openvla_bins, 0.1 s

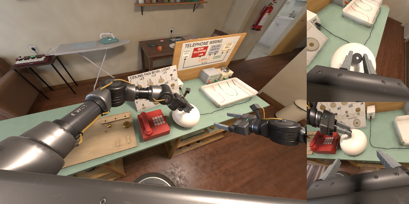R 382 96 557, -42 -6 91, 84 -41 36, 110. L 244 26 698, 63 13 77, 55 63 -55, 30. Base. Head 5 49. Camera 710, 0 -66 -75

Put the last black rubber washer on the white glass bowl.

128 128 128 128 128 128 254 128 133 134 128 128 128 64 128 128 128 128 128
